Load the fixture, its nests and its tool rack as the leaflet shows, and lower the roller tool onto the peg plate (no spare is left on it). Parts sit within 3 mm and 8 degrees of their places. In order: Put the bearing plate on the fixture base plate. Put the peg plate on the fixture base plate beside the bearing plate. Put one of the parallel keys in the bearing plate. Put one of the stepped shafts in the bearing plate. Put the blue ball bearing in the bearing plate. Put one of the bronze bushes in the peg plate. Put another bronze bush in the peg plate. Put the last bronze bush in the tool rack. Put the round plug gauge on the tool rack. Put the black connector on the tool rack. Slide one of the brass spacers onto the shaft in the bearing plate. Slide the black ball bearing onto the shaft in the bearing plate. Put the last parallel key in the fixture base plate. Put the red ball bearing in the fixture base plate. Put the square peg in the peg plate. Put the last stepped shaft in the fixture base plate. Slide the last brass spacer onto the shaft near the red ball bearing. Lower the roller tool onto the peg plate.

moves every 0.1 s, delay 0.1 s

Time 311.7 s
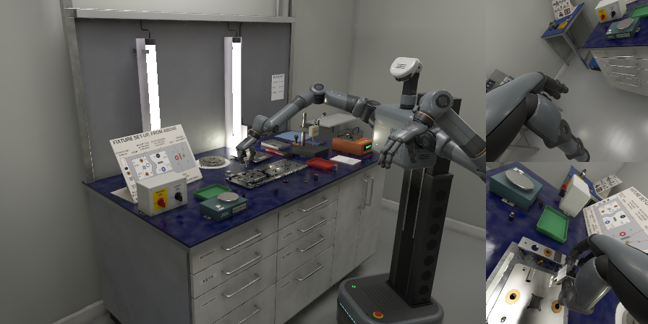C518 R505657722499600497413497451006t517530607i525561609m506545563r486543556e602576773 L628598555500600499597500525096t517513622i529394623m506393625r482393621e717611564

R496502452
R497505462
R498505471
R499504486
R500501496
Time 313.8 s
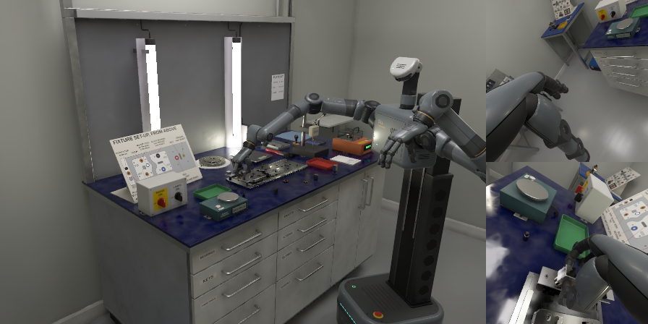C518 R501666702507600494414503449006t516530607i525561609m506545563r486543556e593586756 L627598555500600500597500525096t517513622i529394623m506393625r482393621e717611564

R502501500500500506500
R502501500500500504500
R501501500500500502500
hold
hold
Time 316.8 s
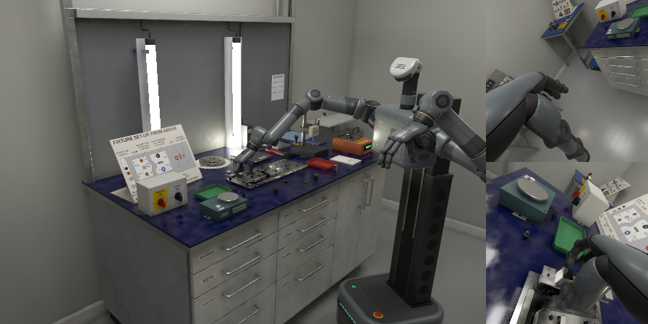C518 R502665701498600494414496450014t517525608i526568609m506544575r487540566e594580757 L627598555500600500597500525096t517513622i529394623m506393625r482393621e717611564

R532490485502501500500e508479509
R541503480502501500500e507489512
R546513478502501499500
R545517478
R543518478501501499500
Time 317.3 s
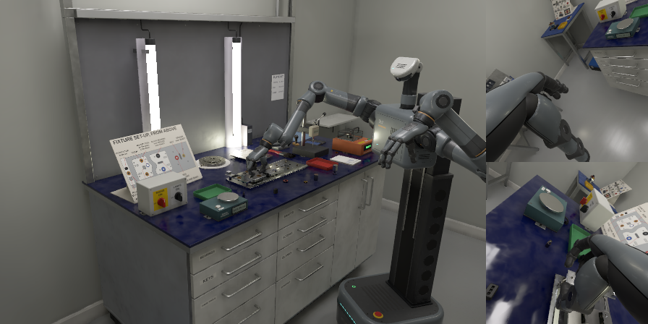C518 R520662693499600498413498450014t517525608i526568609m506544575r487540567e598573762 L628598555500600500597500525096t517513622i529394623m506393625r482393621e717611564

R541519479
R533518483501500499500
R523516489
R511510494
R504505498500500500500
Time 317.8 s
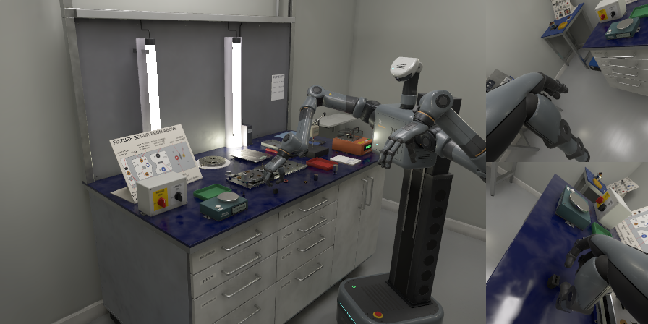C518 R538671683500600500413500451014t517525608i526568609m506544575r487540567e597579765 L628598555500600500597500525096t517513622i529394623m506393625r482393621e717611564

R500500500
hold
hold
hold
R499500501
hold
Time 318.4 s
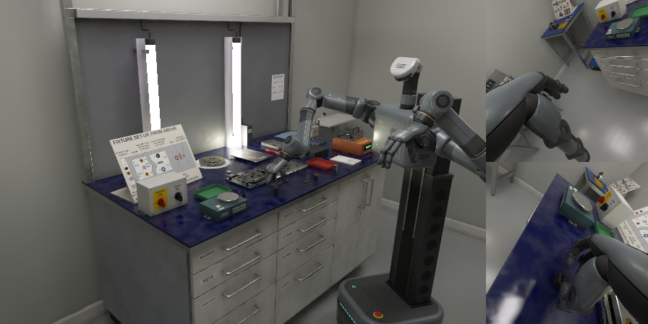C518 R540672682500600500413500451014t517525608i526568609m506544575r487540567e597580765 L628598555500600500597500525096t517513622i529394623m506393625r482393621e717611564

hold
hold
R499508501500501500500
R498515501500502499500
R499515501500502499500e497506495
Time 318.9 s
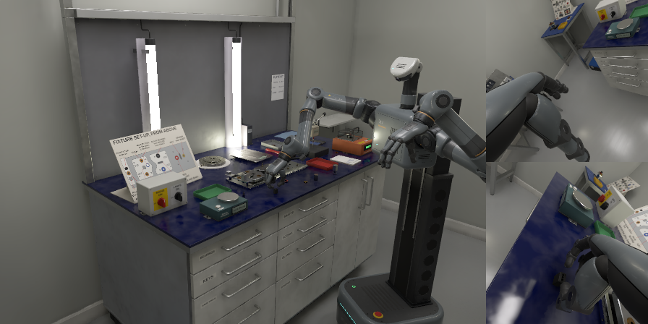C518 R539675683500600500412500452014t517525608i526568609m506544575r487540567e596581765 L628598555500600500597500525096t517513622i529394623m506393625r482393621e717611564

R499510500e498505497
R501506500e499504499
R501504500
hold
hold
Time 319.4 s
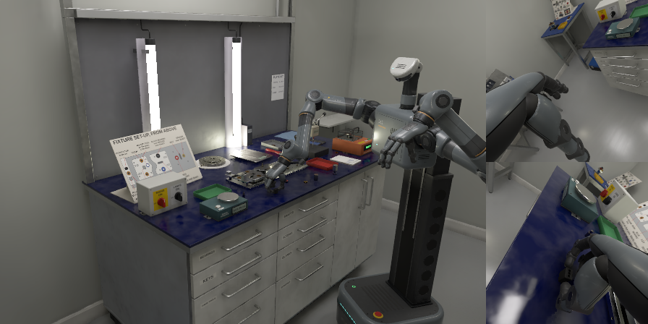C518 R539679683500600500412500453014t517525608i526568609m506544575r487540567e595584763 L628598555500600500597500525096t517513622i529394623m506393625r482393621e717611564

hold
Rt500505500i499495500
hold
Ri499495500
Ri499495500
Ri499495500
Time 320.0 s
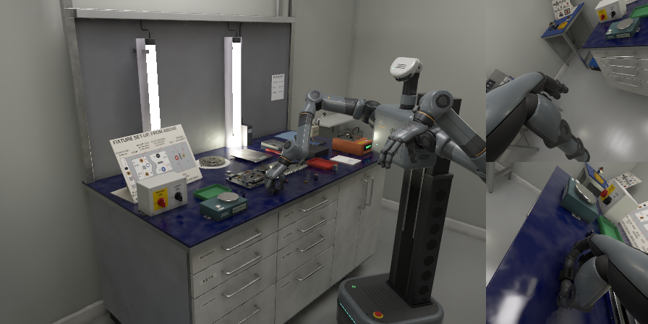C518 R539679683500600500412500453007t517530608i525563609m506544575r487540567e595584763 L628598555500600500597500525096t517513622i529394623m506393625r482393621e717611564

Rt500498500i500499500
Rt501502498i500496497m500500499r500500499
Rt502509496i500492495m500500497r500500497
Rt502513494i499489493
Rm500500497r500500497
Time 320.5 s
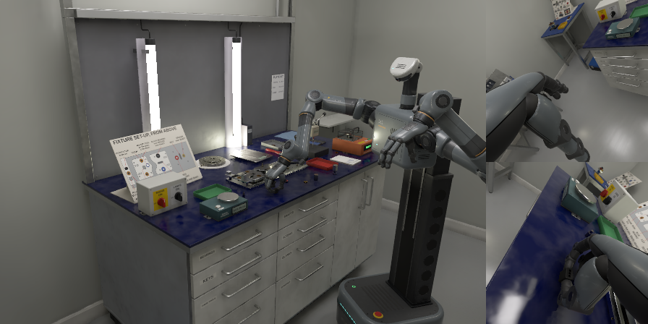C518 R539679683500600500412500453005t517530607i525559608m506544573r487540565e595584763 L628598555500600500597500525096t517513622i529394623m506393625r482393621e717611564

R500498501t502513495i499487494m500500497r500500497
R500496501m500500497r500500497
R500493500i499487493m500500497r500500497
R500492500m500500497r500500497
R500489500
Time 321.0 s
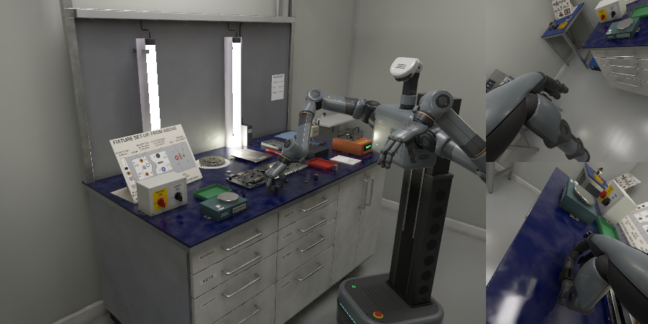C518 R539677683500600500412500453005t517530607i525559609m506544568r487540561e596583763 L628598555500600500597500525096t517513622i529394623m506393625r482393621e717611564

R501487500m500500497r500501497
R501489500
R500495500
Rm500501498r500501499
hold
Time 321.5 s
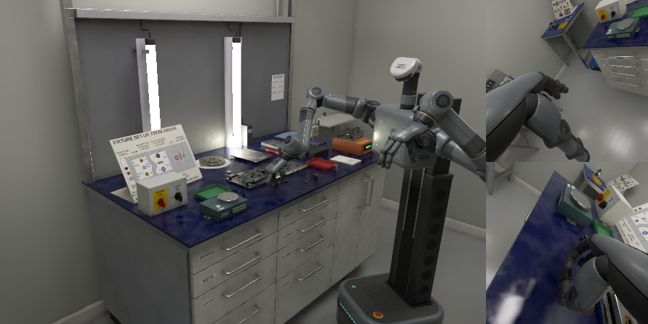C518 R539672683500600500412500453005t517530607i525559609m506544565r487541557e597580764 L628598555500600500597500525096t517513622i529394623m506393625r482393621e717611564

hold
R494494504
R486488508
R479484513500499501500
R474482516e503485498
